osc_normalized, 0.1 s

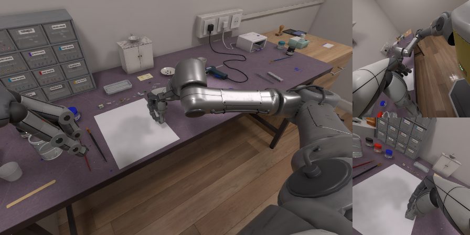R 557 -235 790, -3 18 -98, 99 10 -1, 0, tips 18 42 122, 19 58 124, 7 47 75, -11 44 67. L 299 42 1043, 0 0 -100, -34 94 0, 104, tips 9 10 133, 25 -112 135, 6 -113 135, -11 -113 131. Camera 124 -45 1229, 62 -39 -68, -53 -85 0

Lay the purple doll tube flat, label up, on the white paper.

[0.026, 0.037, -0.004, -0.002, -0.003, -0.018, 1.00, 0.000, 0.000, 0.000, 0.000, 0.000, 0.000, 0.000, 0.000, 0.000, 0.000, 0.000, 0.000, 0.000, 0.000, 0.000, 0.000, 0.000, 0.000, -1.00, 0.000, 0.000, 0.000, 0.000, 0.000, 0.000, 0.000, 0.000, 0.000, 0.000, 0.000, 0.000]
